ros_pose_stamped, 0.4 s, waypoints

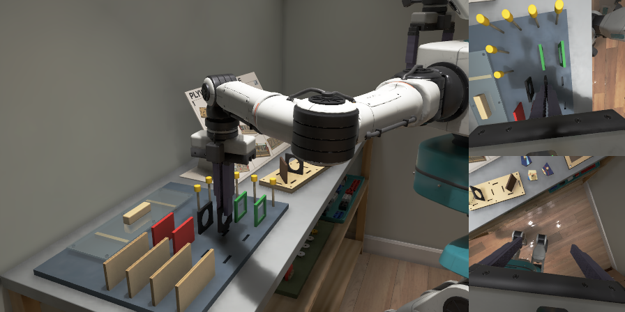R 336 -162 295, 0 0 -100, 0 -100 0, 128. L 261 544 74, 1 0 -100, -82 -58 -1, 5. Base. Camera -465 907 483, 83 -45 -34, -48 -88 -2
right_pose: {position: {x: 0.3360, y: -0.1625, z: 0.2953}, orientation: {x: -1.000, y: 0.000, z: 0.000, w: 0.001}}
right_gripper: {position: 0.1280}
left_pose: {position: {x: 0.2610, y: 0.5436, z: 0.0739}, orientation: {x: -0.889, y: 0.459, z: -0.002, w: 0.002}}
left_gripper: {position: 0.0053}
base: {forward: 0.0000, left: 0.0000, turn_left: 0.000}

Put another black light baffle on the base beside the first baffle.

right_pose: {position: {x: 0.3359, y: -0.1627, z: 0.2953}, orientation: {x: -1.000, y: 0.000, z: 0.000, w: 0.001}}
left_pose: {position: {x: 0.2677, y: 0.5316, z: 0.1462}, orientation: {x: -0.898, y: 0.439, z: 0.000, w: 0.000}}
left_gripper: {position: 0.0003}
base: {forward: 0.0001, left: 0.0001, turn_left: 0.000}
